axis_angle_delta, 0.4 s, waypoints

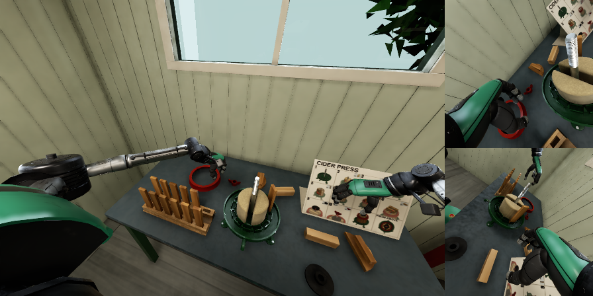R 563 -265 271, 0 0 -100, 13 99 0, 65, tips 15 6 124, 21 87 126, 4 87 126, -13 87 122, -27 89 109. L 529 251 268, 0 -1 -100, -97 25 0, 36, tips 14 -21 124, 23 -72 125, 7 -73 125, -10 -40 66, -21 -39 60. Base. Camera 82 35 770, 75 32 -58, 39 -92 0

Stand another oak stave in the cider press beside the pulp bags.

right position: 0.0 0.0 0.0; gripper: 6.5; thumb: 0.0 0.0 0.0; middle: 0.0 0.0 0.0; ring: 0.0 0.1 0.0; little: 0.0 0.0 0.0
left position: -5.2 8.0 -2.8; rotation: 0.00 0.02 1.00 14.1; gripper: 3.6; thumb: 0.0 0.0 0.0; index: 0.0 0.0 0.0; middle: 0.0 0.0 0.0; ring: 0.0 0.0 -0.1; little: 0.0 0.0 0.0
base: 0.0 0.0 0.0
